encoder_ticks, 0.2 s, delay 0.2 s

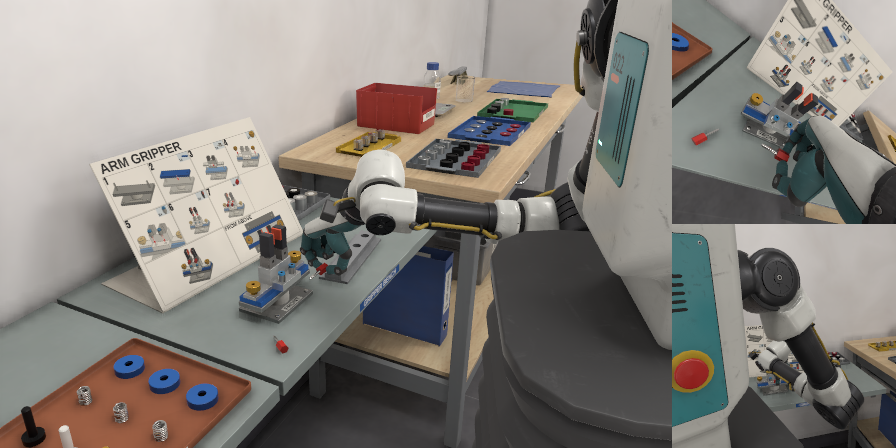R joints -11 30 112 5 -71 43, 393 -400 90, 0 0 -100, 87 -50 0, 3, tips 18 33 107, 18 58 108, 6 44 70, -10 40 62, -21 40 57. Torso joints 457. Base. Camera 214 495 591, 16 -90 -41, -99 -17 -1
1928,2390,3321,2108,1244,2538,3,18,33,107,18,58,108,6,44,70,-10,40,62,-21,40,57,457,0,0,2048

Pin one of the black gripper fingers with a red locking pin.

1927,2393,3321,2110,1246,2540,1,18,34,106,19,55,106,6,44,70,-10,41,62,-21,40,56,457,35,40,2004
